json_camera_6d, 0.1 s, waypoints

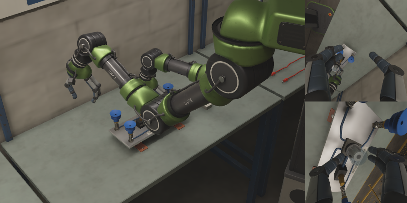R 20 13 1925, 37 80 47, 88 -16 -44, 57, tips 0 -37 145, 12 37 146, -12 36 147. L -249 -19 1591, 8 81 58, -95 -11 29, 64, tips 0 41 145, 12 -40 146, -12 -40 146. Base. Camera 1284, -2 -80 -60
{"right": {"position": [0.020, 0.013, 1.925], "rotation": [0.277, -0.583, 0.764, 0.885, -0.156, -0.440], "gripper": 0.057, "thumb": [0.000, -0.037, 0.145], "index": [0.012, 0.037, 0.146], "middle": [-0.012, 0.036, 0.147]}, "left": {"position": [-0.249, -0.019, 1.591], "rotation": [-0.301, 0.577, -0.759, -0.950, -0.110, 0.293], "gripper": 0.064, "thumb": [0.000, 0.041, 0.145], "index": [0.012, -0.040, 0.146], "middle": [-0.012, -0.040, 0.146]}, "base": [0.000, 0.000, 0.000]}

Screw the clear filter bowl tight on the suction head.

{"right": {"position": [0.020, 0.005, 1.920], "rotation": [0.273, -0.584, 0.764, 0.885, -0.158, -0.437], "gripper": 0.058, "thumb": [0.000, -0.038, 0.145], "index": [0.012, 0.037, 0.147], "middle": [-0.012, 0.037, 0.146]}, "left": {"position": [-0.249, -0.020, 1.591], "rotation": [-0.301, 0.578, -0.758, -0.950, -0.112, 0.292], "gripper": 0.064, "thumb": [0.000, 0.041, 0.145], "index": [0.012, -0.040, 0.146], "middle": [-0.012, -0.040, 0.146]}, "base": [0.001, 0.000, 0.000]}
